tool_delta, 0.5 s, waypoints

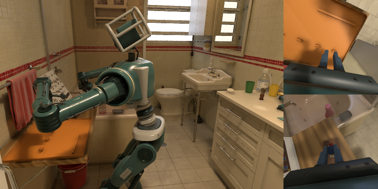R -452 507 1628, 6 82 57, 99 0 -12, 19. L -471 450 919, 0 100 0, 26 0 -97, 17. Base. Camera 590, 0 30 95, 100 -2 0

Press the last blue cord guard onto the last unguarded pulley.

R501499498500500500517 L500500500500500500500 B500500500
